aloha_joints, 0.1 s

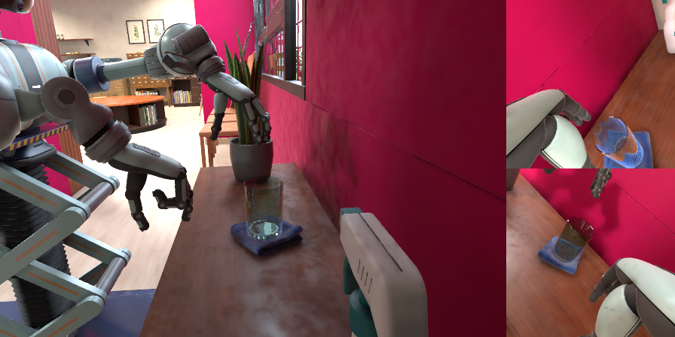R joints 93 84 -95 119 -102 52 -161, 488 -365 747, 0 0 -100, 94 34 1, 33, tips 15 14 125, 15 80 126, 6 43 74, -10 40 66. L joints 97 -2 -87 69 68 -69 48, 608 -165 832, 0 0 -100, -89 46 0, 96, tips 15 11 123, 21 -102 125, 4 -104 126, -13 -105 122. Torso joints 163. Camera 616 -838 974, 3 95 -31, 100 -5 -4
[1.702, -0.040, -1.513, 1.200, 1.195, -1.204, 0.835, 1.00, 0.015, 0.011, 0.123, 0.021, -0.102, 0.125, 0.004, -0.104, 0.126, -0.013, -0.105, 0.122, 1.629, 1.473, -1.657, 2.077, -1.786, 0.908, -2.806, 0.34, 0.015, 0.014, 0.125, 0.015, 0.080, 0.126, 0.006, 0.043, 0.074, -0.010, 0.040, 0.066, 0.163]

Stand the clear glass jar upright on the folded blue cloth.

[1.703, -0.033, -1.509, 1.212, 1.201, -1.215, 0.836, 1.00, 0.015, 0.010, 0.123, 0.021, -0.104, 0.125, 0.004, -0.104, 0.125, -0.013, -0.104, 0.122, 1.629, 1.472, -1.656, 2.077, -1.787, 0.908, -2.805, 0.34, 0.015, 0.014, 0.125, 0.014, 0.080, 0.125, 0.006, 0.044, 0.075, -0.010, 0.040, 0.065, 0.163]
